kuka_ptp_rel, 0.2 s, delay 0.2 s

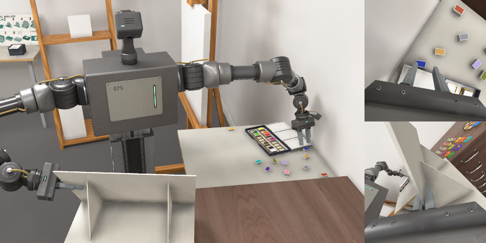R joints 83 82 -103 125 -11 31 -83, 418 -247 1065, 18 95 -27, 81 -30 -50, 3. L joints 109 76 121 63 62 10 -42, 165 830 852, 37 5 -93, 17 -99 1, 38. Torso joints 754. Base. Camera 1306 -180 1798, -82 26 -51, 30 95 0

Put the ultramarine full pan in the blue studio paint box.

R: PTP_REL {A1 0.03, A2 0.04, A3 0.02, A4 0.16, A5 -0.03, A6 -0.13, A7 0.02}
R: GRIP(0.2)
L: PTP_REL {A1 -0.19, A2 0.81, A3 1.42, A4 -0.77, A5 -0.67, A6 0.91, A7 -0.58}
